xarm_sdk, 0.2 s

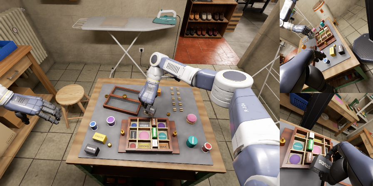R 512 -91 136, 0 1 -100, -85 52 0, 24, tips 15 20 124, 16 73 125, 6 45 62, -10 43 56, -22 42 51. L 430 364 211, 0 0 -100, 3 100 0, 96, tips 15 12 123, 21 -106 124, 4 -106 125, -13 -107 122, -28 -104 102. Base. Camera 114 -5 696, 67 -6 -74, -9 -100 0
right.set_servo_cartesian([512.3, -91.2, 136.4, 179.8, 0.4, -121.3])
right.set_gripper_position(211)
right.move_thumb(14.9, 20.4, 123.9)
right.move_index(15.6, 73.3, 125.1)
right.move_middle(6.2, 45.3, 62.3)
right.move_ring(-9.8, 43.2, 55.6)
right.move_little(-22.0, 41.7, 50.6)
left.set_servo_cartesian([430.1, 364.3, 211.0, -179.9, 0.1, 178.3])
left.set_gripper_position(850)
left.move_thumb(15.0, 12.0, 123.1)
left.move_index(21.1, -105.7, 124.2)
left.move_middle(4.0, -106.2, 125.3)
left.move_ring(-12.5, -106.9, 121.5)
left.move_little(-28.1, -104.4, 102.2)
base.move(0.0, 0.0, 0.0)

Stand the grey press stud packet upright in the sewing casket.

right.set_servo_cartesian([496.1, -76.7, 134.9, 179.9, -0.2, -108.6])
right.set_gripper_position(77)
right.move_thumb(15.7, 31.5, 121.9)
right.move_index(16.0, 62.3, 122.8)
right.move_middle(6.2, 44.9, 62.5)
right.move_ring(-9.9, 42.6, 55.7)
right.move_little(-21.7, 41.7, 50.5)
left.set_servo_cartesian([429.9, 364.3, 211.0, -180.0, 0.1, 178.3])
